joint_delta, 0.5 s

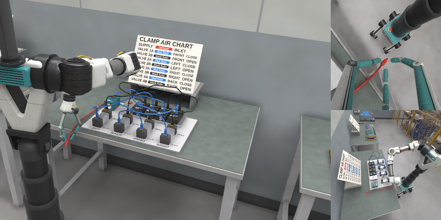R joints 80 15 -116 86 -81 64 134, 368 49 827, -27 4 -96, -36 92 14, 33, tips 0 -23 199, 20 12 199, -20 12 199. Torso joints 458. Base. Camera -938 -674 1803, 86 14 -48, 19 -98 5

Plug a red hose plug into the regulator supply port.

R463503515428543509419484t500509499i490494498m511494497 B500500500
